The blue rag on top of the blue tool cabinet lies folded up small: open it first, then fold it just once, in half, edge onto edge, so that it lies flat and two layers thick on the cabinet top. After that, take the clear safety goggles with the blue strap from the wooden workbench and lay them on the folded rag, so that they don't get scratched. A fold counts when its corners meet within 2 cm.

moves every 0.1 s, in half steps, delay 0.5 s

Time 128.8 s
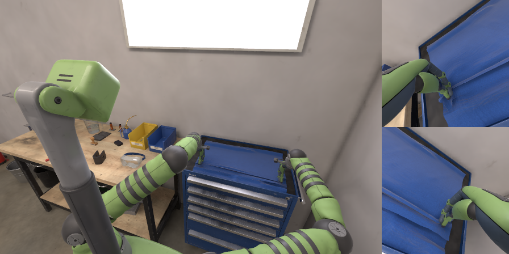C528 R632696445496599488532512594000t510538645i521542642m505550646e609645335 L514696486496599489467488406000t513460646i523459641m505448645e483606383

R497496497502500499500t504496501i501507502m500498498 L497494499t501507500i501493502m500502498
R496494495t504490501i501511502m500503498 L497494499t502513501i501487502m500497498
Rt502495500i500505501m500502499e500504496 L497492497502500499500t501504501i499492502m500500499
R496488495502500499500t500492500i500508500m500508500 L496490495t500507500i498486501m500494499
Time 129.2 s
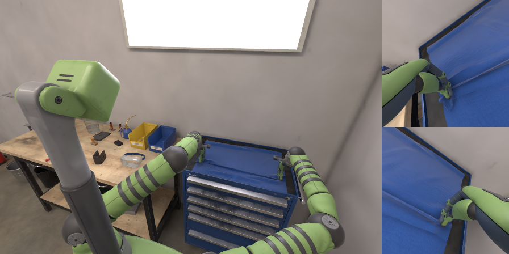C528 R633696449496599489532512594000t511538645i521542642m505550646e608645339 L515696489496599489467488406000t514461646i523458642m506448645e483608385

R497486497t499498500i500502500m500503500 L496488495t500502500m500497500
R497480497502500499500t499492501i500506500m500507501 L497482497502500499500t500508500i499485501m500491500
R497476497t500497500i500501500m500502500 L497478497t500504500i500492501m500495500
R496472495502500499500t500492500i500506500m500507500 L497474497t500509500i500490500m500490500
